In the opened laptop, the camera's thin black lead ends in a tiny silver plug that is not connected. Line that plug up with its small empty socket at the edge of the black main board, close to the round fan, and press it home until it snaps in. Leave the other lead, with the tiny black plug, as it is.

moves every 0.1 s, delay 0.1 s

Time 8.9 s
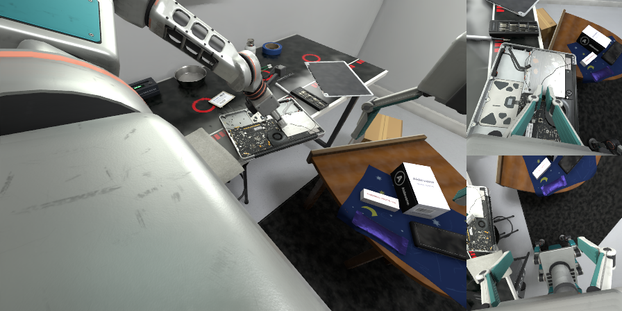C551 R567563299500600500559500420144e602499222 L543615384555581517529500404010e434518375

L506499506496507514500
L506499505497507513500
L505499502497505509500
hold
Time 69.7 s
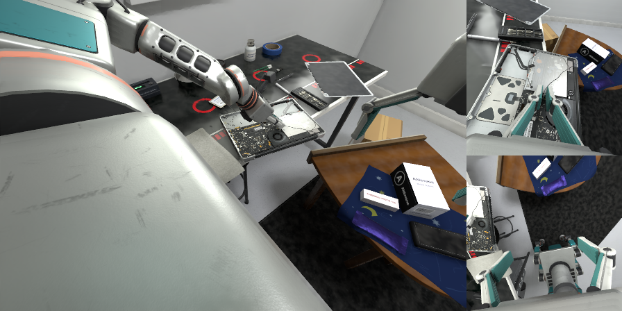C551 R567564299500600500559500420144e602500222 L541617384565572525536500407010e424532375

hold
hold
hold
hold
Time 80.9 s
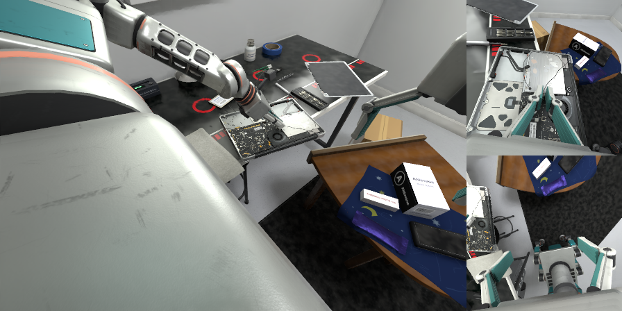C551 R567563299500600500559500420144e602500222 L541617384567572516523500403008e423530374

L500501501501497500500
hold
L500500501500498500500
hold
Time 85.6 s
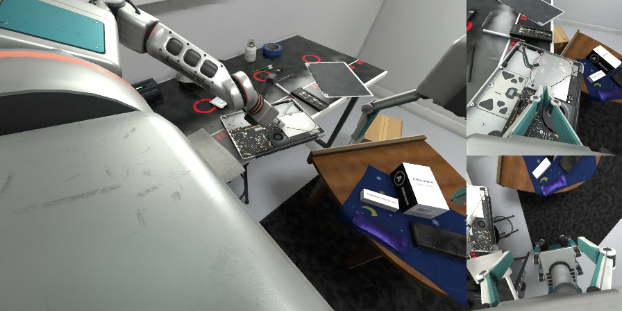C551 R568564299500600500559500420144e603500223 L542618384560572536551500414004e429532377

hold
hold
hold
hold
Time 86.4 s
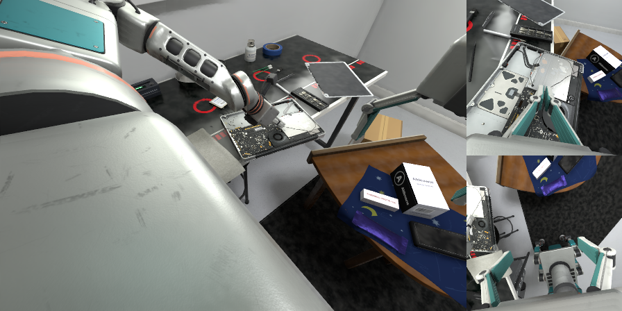C551 R568564299500600500559500420144e603500222 L542618384560572535551500414005e429532377

L499498502501512498500
L499499501501513497500
L500500501501510498500
hold
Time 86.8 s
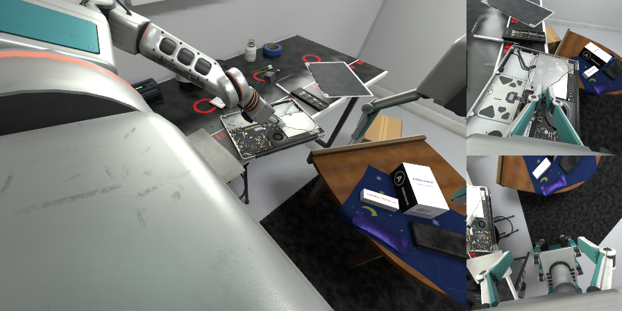C551 R568564299500600500559500420144e603500222 L542617385566570528539500408010e424533375

hold
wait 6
L500501499
hold
L500502499
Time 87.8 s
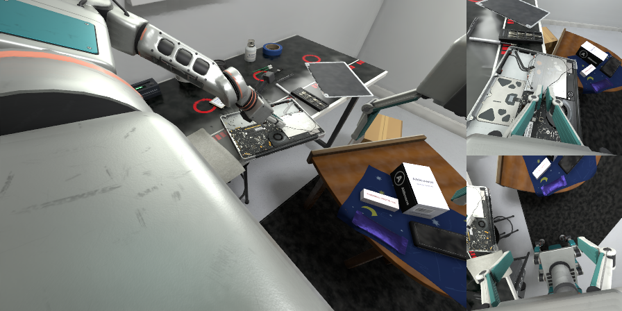C551 R568564299500600500559500420144e603500222 L542617385567569526536500407010e423533375

L500502499
L500502499
L500502500
hold
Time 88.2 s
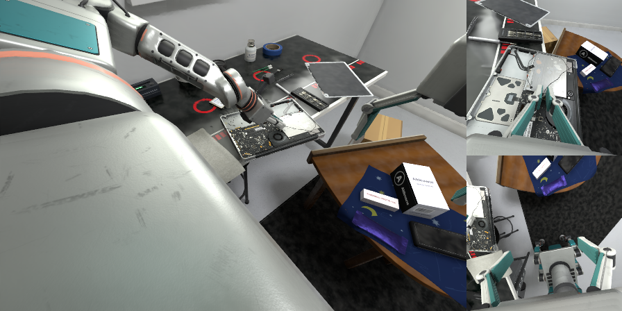C551 R568564299500600500559500420144e603500222 L542618384567569526536500407010e423534375

L500501500
hold
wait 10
L500501500500500500503
L500501500500500500497
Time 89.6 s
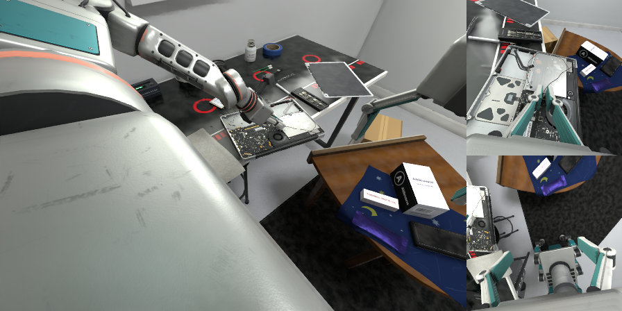C551 R568564299500600500559500420144e603500223 L542618384567569526536500407010e423534375

hold
hold
hold
L500501500
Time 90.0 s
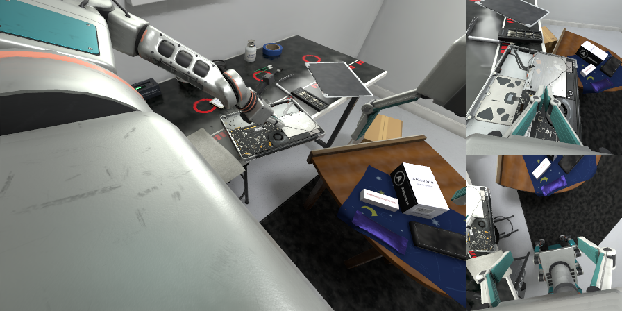C551 R568564299500600500559500420144e603500222 L542618384567569526536500407002e423534375

hold
hold
L500501500500500500505
hold
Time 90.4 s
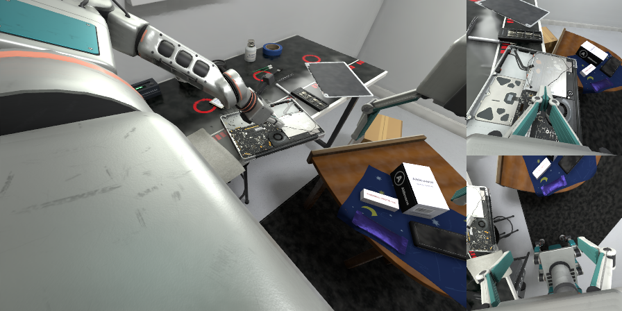C551 R568564299500600500559500420144e603500222 L542618384567569526536500407000e423534375

hold
L500501501500500500497
hold
hold
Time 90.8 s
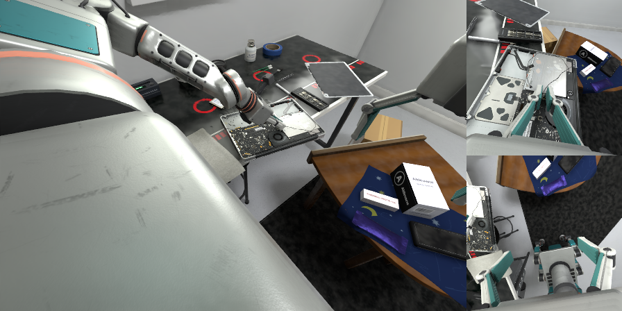C551 R568564299500600500559500420144e603500222 L542618384567569526536500407011e423534375

hold
hold
hold
hold
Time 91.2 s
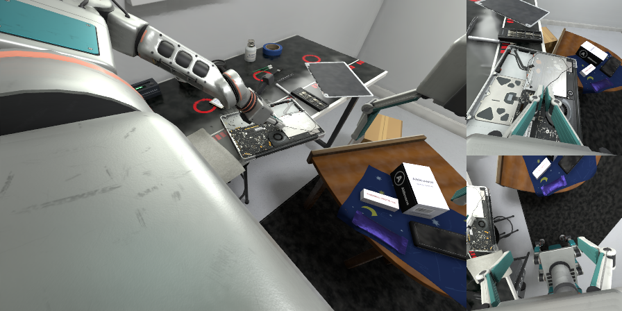C551 R568564299500600500559500420144e603500222 L542618384567569526536500407006e423534375

hold
hold
L500501500500500501503
L500501500500500501503
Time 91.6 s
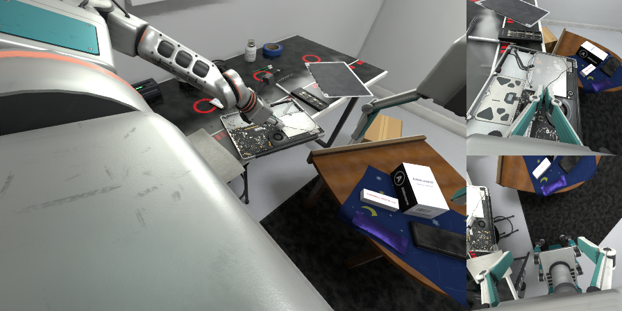C551 R568564299500600500559500420144e603500222 L542618384567569526536500407006e423534375

L500501500500500500503
L500501500500500500503
L500501499499500500497
hold
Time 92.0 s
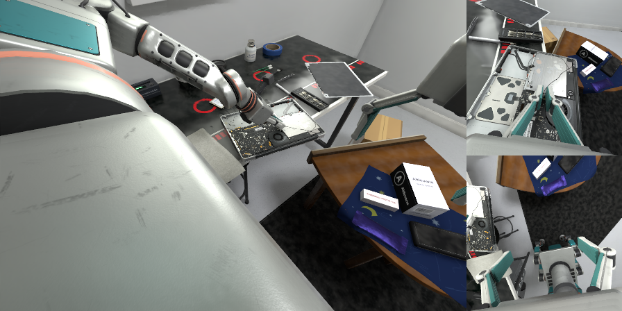C551 R568564299500600500559500420144e603500222 L542618384567569526536500407009e423534375

hold
hold
L499502500500500500500
hold
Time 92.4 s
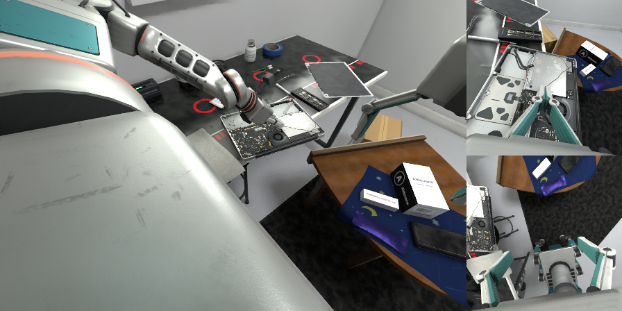C551 R568564299500600500559500420144e603500223 L542618384567570526536500407000e423534375

hold
hold
hold
hold
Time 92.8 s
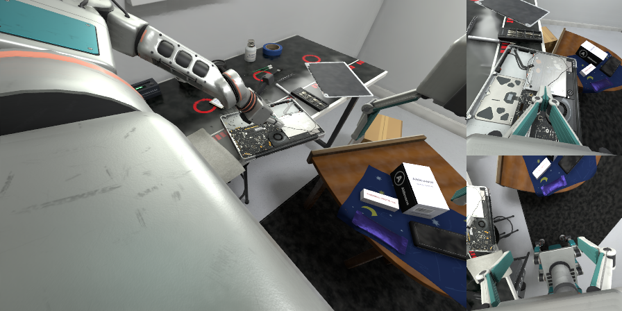C551 R568564299500600500559500420144e603500223 L542618384567569526536500407000e423534375

hold
hold
hold
L500500501
L500498501500500500510
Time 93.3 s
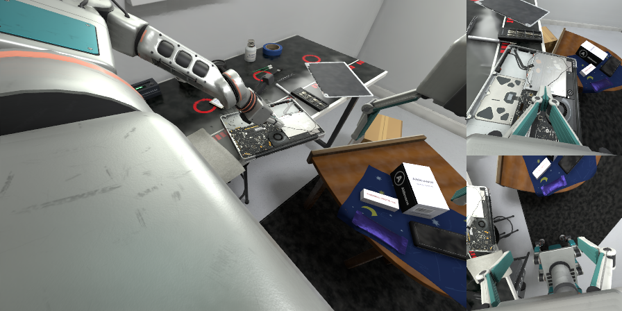C551 R568564299500600500559500420144e603500223 L542618384567569526536500407000e423534375

L500497501
L500497500
L500498498498500499500
L500498498497500498500
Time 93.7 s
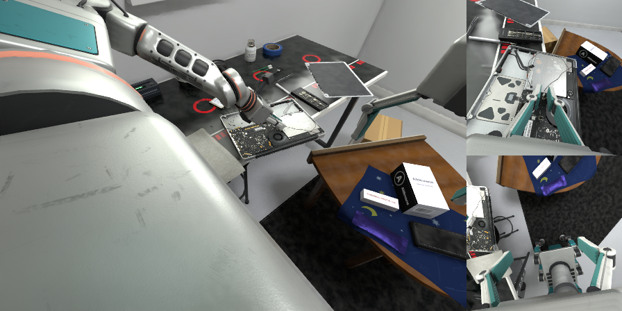C551 R568564299500600500559500420144e603500222 L541617384567569526536500407016e423534375

L500499498496500498500
L500499498495500498500
hold
L500500499498500499500
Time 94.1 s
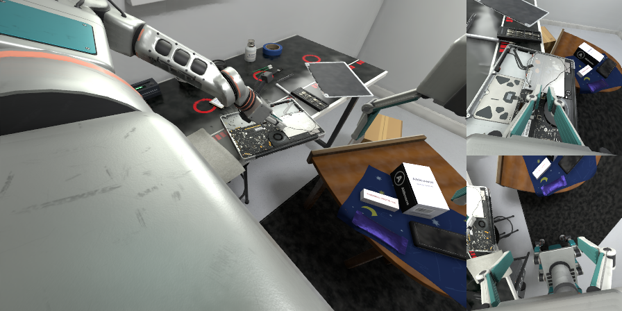C551 R568564299500600500559500420144e603500222 L541617383569569523536495407016e421534374

hold
hold
hold
hold
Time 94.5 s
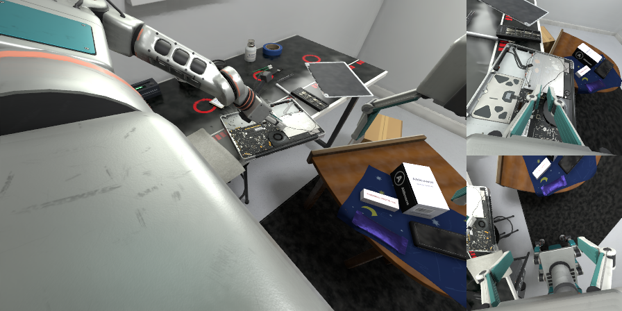C551 R568564299500600500559500420144e603500222 L541617383569569522536493407016e421534374

hold
hold
L500501500
L500502499
L500503499
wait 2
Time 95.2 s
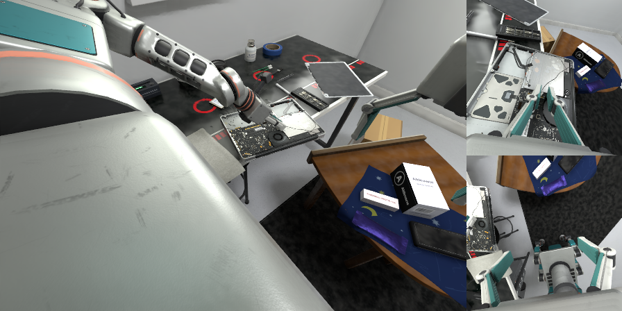C551 R568564299500600500559500420144e603500222 L541617383569569522536494407016e421534374

hold
L501501499
hold
hold
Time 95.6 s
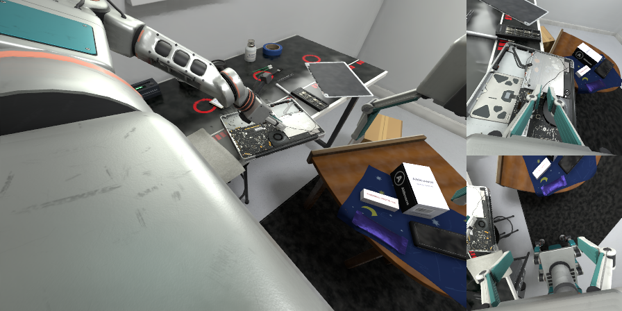C551 R568564299500600500559500420144e603500222 L541618383569569522536493407016e421534374

L501501500
L502501500
hold
hold
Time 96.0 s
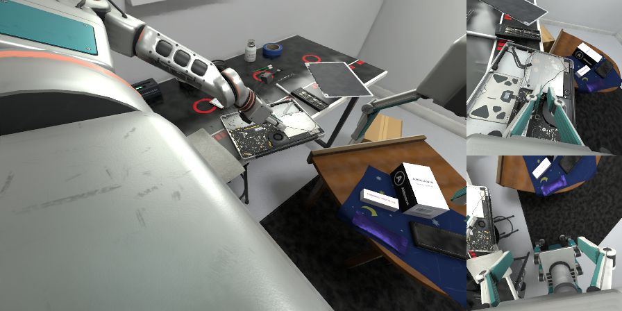C551 R568564299500600500559500420144e603500222 L542618383569569522536494407016e422534375

L502501501
hold
hold
hold
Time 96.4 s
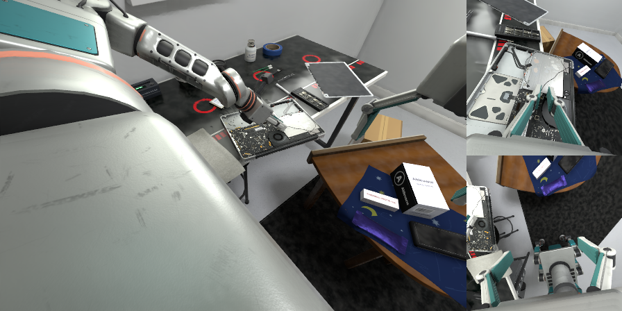C551 R568564299500600500559500420144e603500223 L542618383569569522536494407016e422534375

hold
hold
hold
hold
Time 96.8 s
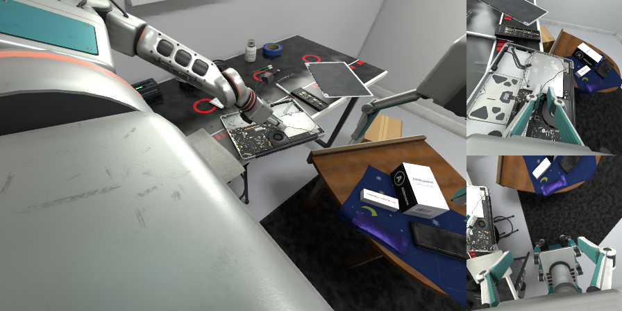C551 R568564299500600500559500420144e603500223 L542618383569569522536494407016e422534375

hold
hold
hold
L500501500
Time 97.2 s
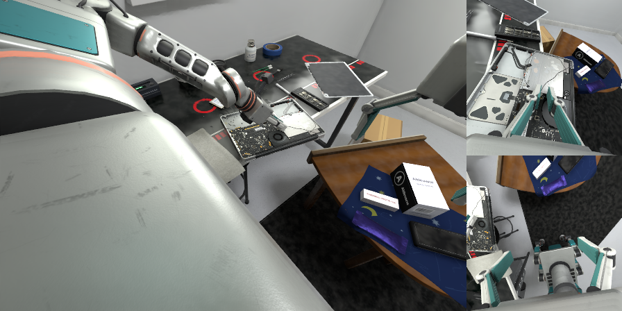C551 R568564299500600500559500420144e603500222 L542618383569569522536494407016e422534375

hold
L501501499
hold
hold
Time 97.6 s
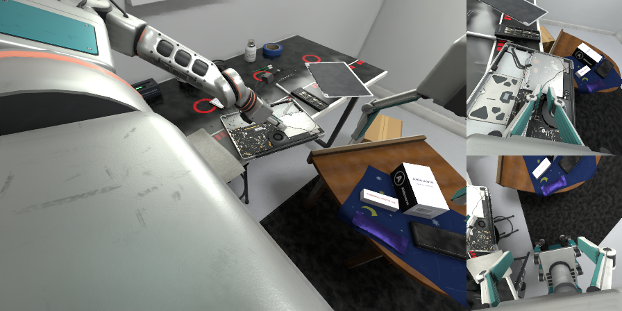C551 R568564299500600500559500420144e603500222 L542618383569569522536494407016e422534375

hold
hold
hold
hold
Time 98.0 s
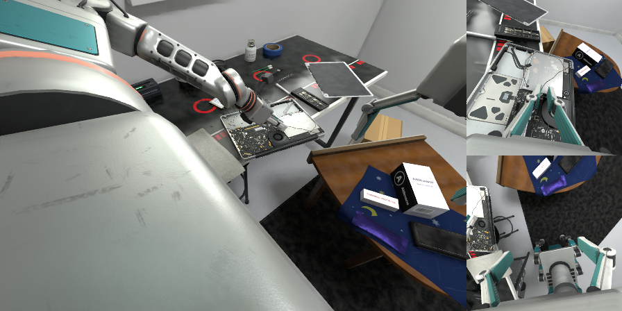C551 R568564299500600500559500420144e603500222 L542618383569569522536494407016e423534375

L500501501501500500500
L500501502502500501500
L500501503503500501500
L499501503503500501500
L499500503503500501500
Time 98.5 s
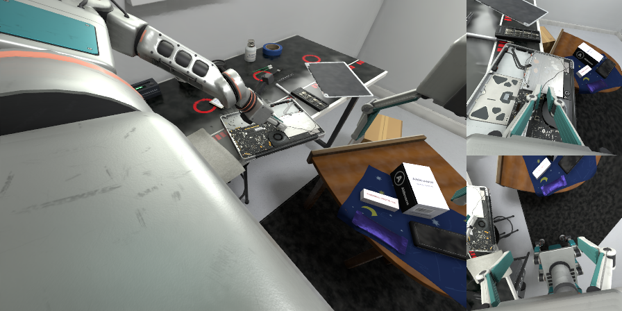C551 R568564299500600500559500420144e603500223 L542618383569569524536496407016e423534375

L499500503504500502500
hold
L500500501
hold
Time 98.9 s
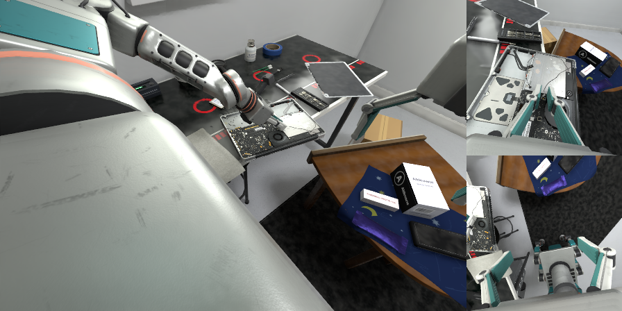C551 R568564299500600500559500420144e603500222 L542618384568569526536500407016e423534375

hold
hold
hold
hold
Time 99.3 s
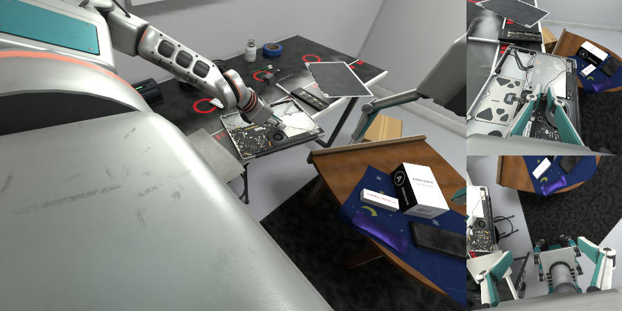C551 R568564299500600500559500420144e603500222 L542618384567569527536501407016e423534375

hold
L500500501
hold
L499500502
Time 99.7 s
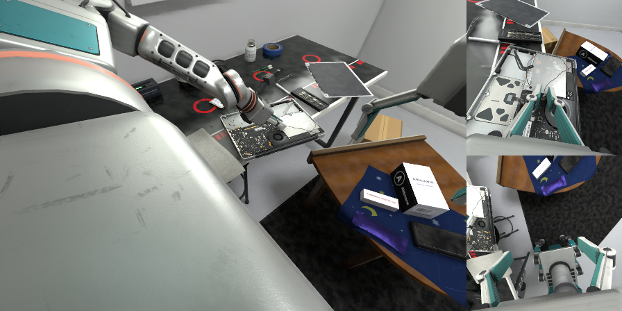C551 R568564299500600500559500420144e603500222 L542618384567569527536501407016e423534375

hold
L499500502
L499500502
hold
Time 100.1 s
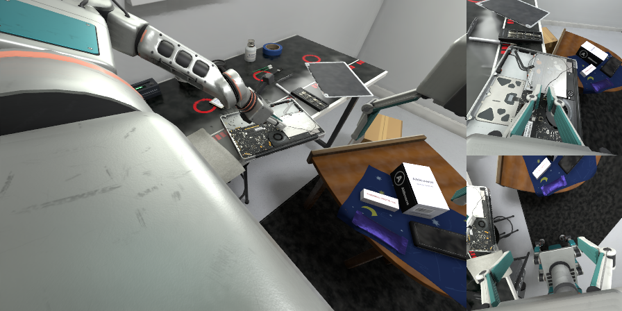C551 R568564299500600500559500420144e603500222 L542618385567569526536501407016e423534375

L498500501
L499500501
hold
hold
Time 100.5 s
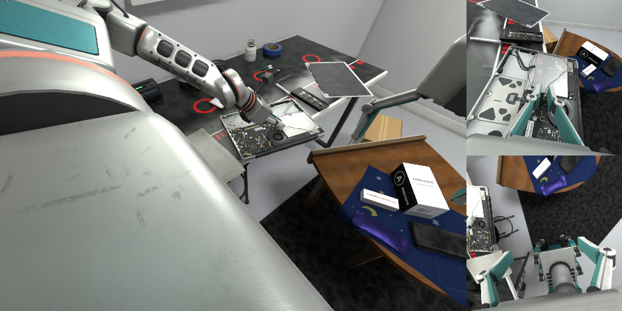C551 R568564299500600500559500420144e603500222 L541618385567569527536501407016e423534375

hold
hold
hold
hold
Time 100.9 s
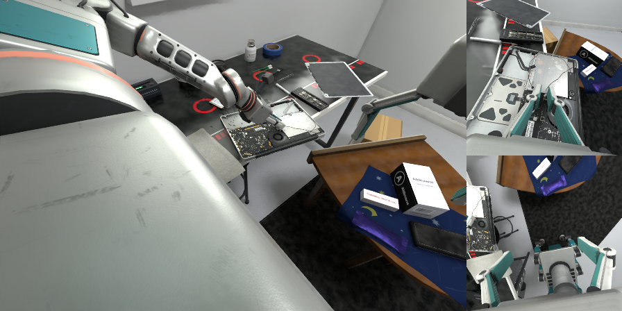C551 R568564299500600500559500420144e603500222 L541618385567569527536501407016e423534375

hold
hold
L501500500
hold
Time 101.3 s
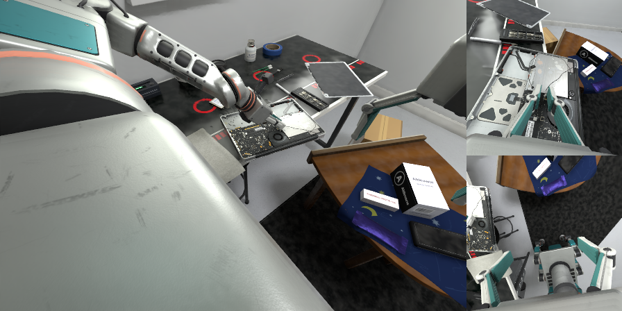C551 R568564299500600500559500420144e603500222 L541618385567569527536501407016e423534375

L501500501
L500500502
hold
L499500502
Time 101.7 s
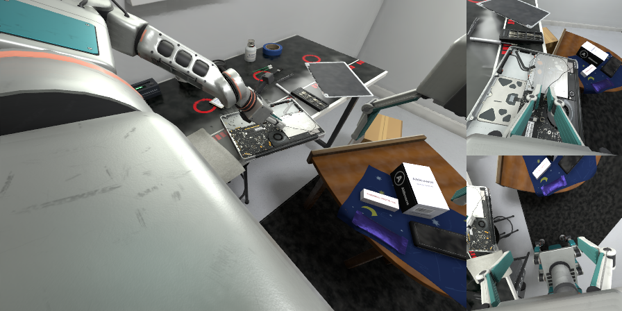C551 R568564299500600500559500420144e603500222 L542618385567569527536501407016e423534375

hold
hold
hold
hold
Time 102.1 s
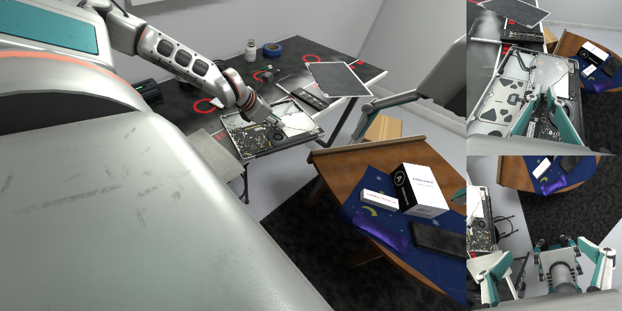C551 R568564299500600500559500420144e603500222 L541618386567569527536501407016e423534375

hold
hold
hold
hold
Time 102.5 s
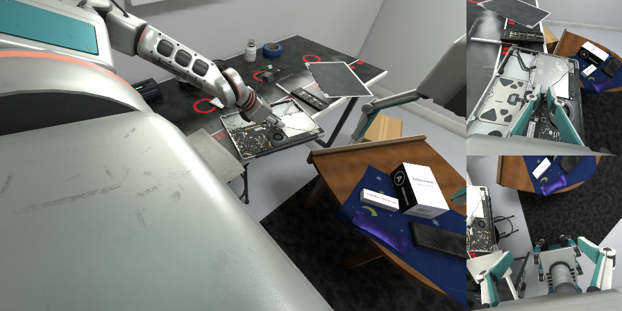C551 R568564299500600500559500420144e603500222 L541618386567569527536501407016e423534375

hold
L500500499498500499500
L500500498495500498500
L501500498494500497500
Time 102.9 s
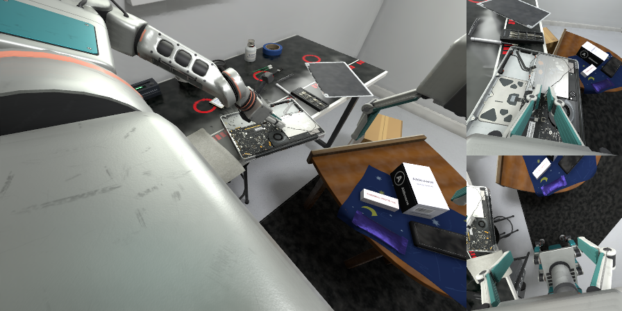C551 R568564299500600500559500420144e603500222 L541618386567569526536500407016e422534375

L501500497493500497500
L500500496
L499500496
L499501496
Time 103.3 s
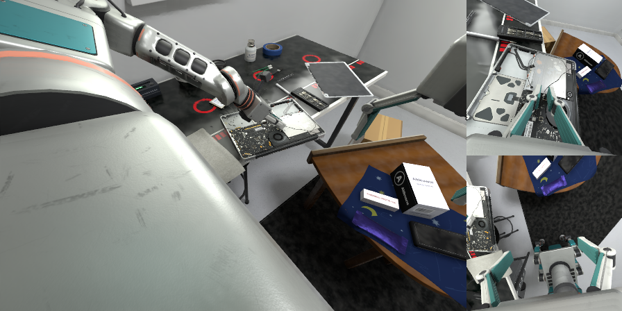C551 R568564299500600500559500420144e603500222 L542618385570569521536492407016e421534374

L499501497
L499501497
L499501497
L500501497
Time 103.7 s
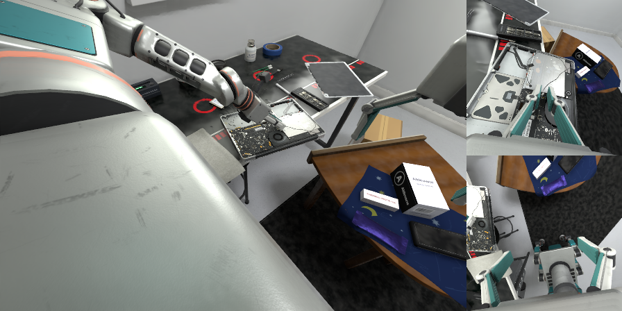C551 R568564299500600500559500420144e603500222 L541618384570568521536492407016e421534374

hold
L500501498
hold
hold
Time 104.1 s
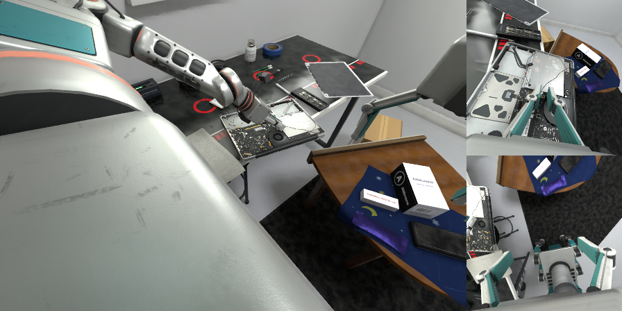C551 R568564299500600500559500420144e603500222 L541618383570568521536492407016e420534374

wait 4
L500501501
L500501502
L501501503
hold
L502501501
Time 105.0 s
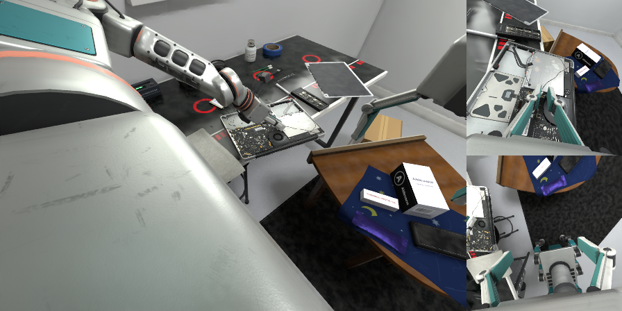C551 R568564299500600500559500420144e603500223 L541618383570569521536492407016e420534374

hold
L502501499
L501501498
hold
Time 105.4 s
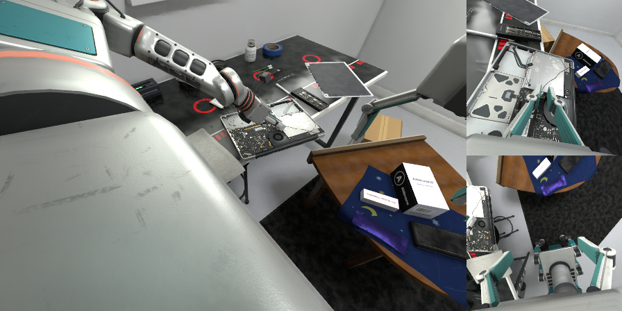C551 R568564299500600500559500420144e603500222 L541618383570569521536492407016e421534374

L500501498
hold
hold
hold
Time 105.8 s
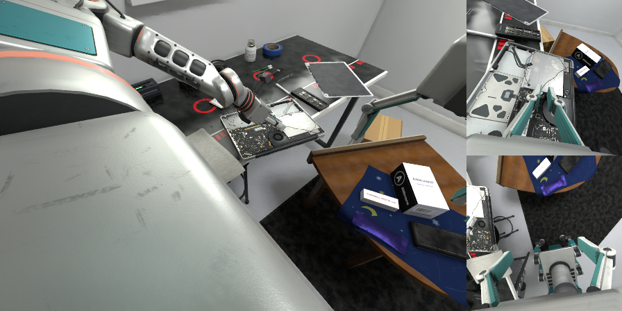C551 R568564299500600500559500420144e603500222 L541618383570568521536492407016e421534374

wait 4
L500501502
L500500503
L501500504502500501500
L503500505504500501496
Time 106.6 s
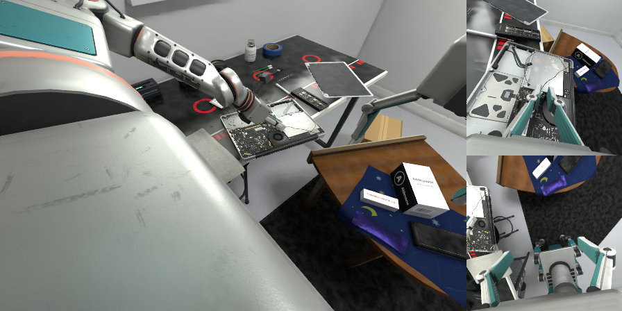C551 R568564299500600500559500420144e603500223 L541618383570569521536492407016e421534374

L503500504504500502500
L502500502504500502500
L501500501504500502500
L500501501504500501500
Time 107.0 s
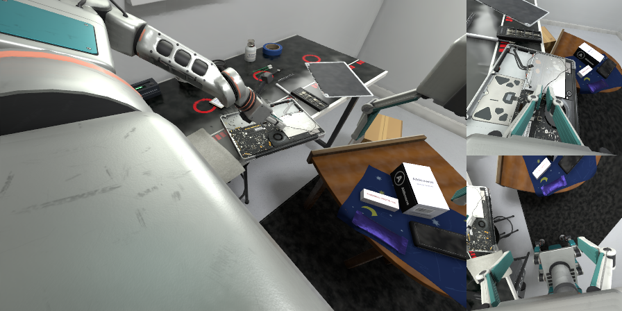C551 R568564299500600500559500420144e603500222 L542618384568569524536496407012e422534375

L500501502503500501500
L499500502
L499500503
L499500503
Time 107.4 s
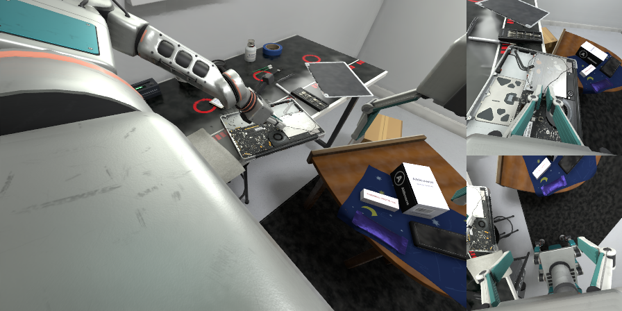C551 R568564299500600500559500420144e603500222 L542618385568569526536500407012e423534375

L499500503
hold
hold
L499500501
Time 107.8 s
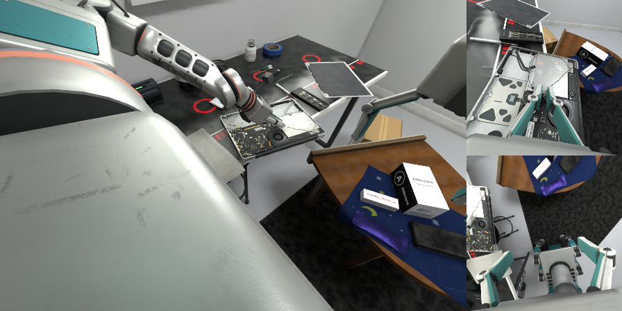C551 R568564299500600500559500420144e603500222 L541618385568569526536501407012e423534375

L499501502
hold
hold
hold
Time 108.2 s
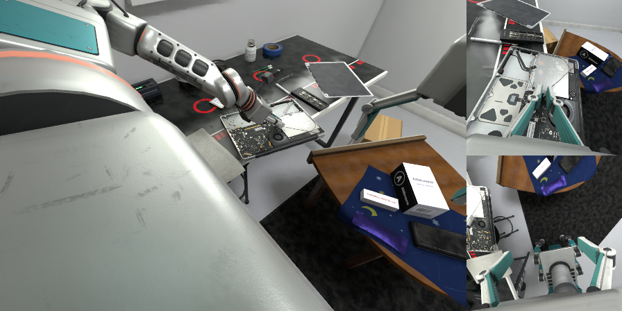C551 R568564299500600500559500420144e603500222 L541618386568569526536500407012e423534375

hold
hold
L500500500
hold
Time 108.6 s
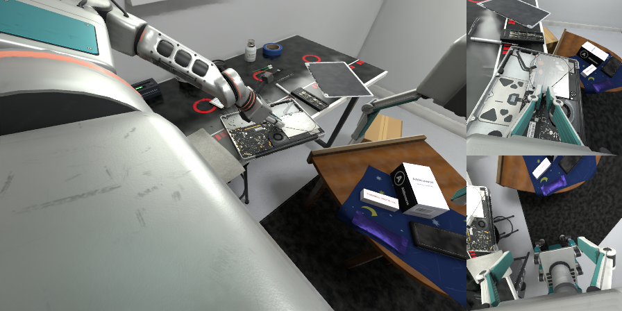C551 R568564299500600500559500420144e603500222 L541618386568569526536500407012e423534375

hold
hold
hold
hold
